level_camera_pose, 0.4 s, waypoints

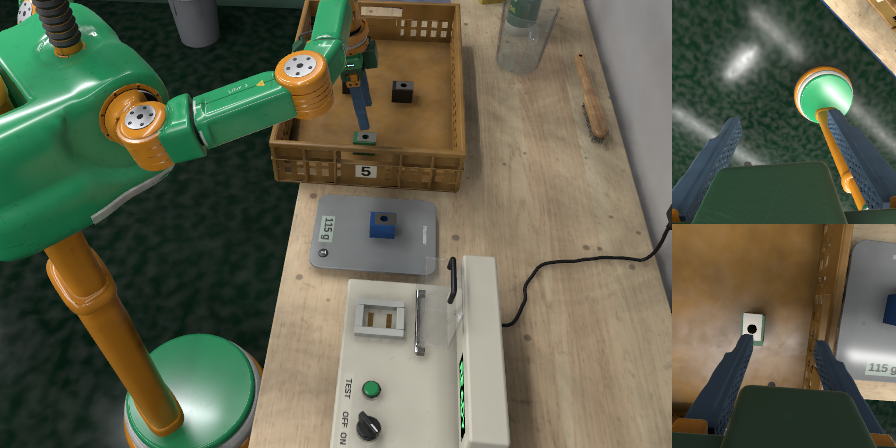R 39 726 863, 19 98 -4, -10 -3 -99, 56. L -321 581 1126, 0 100 0, 63 0 -78, 80. Camera 870, -2 77 64, 100 2 0
R510682466519598496490497401056 L420645532500600500563500422080

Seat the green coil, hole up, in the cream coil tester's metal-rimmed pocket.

R509695476522598497491499400056 L419645532500600500563500422080
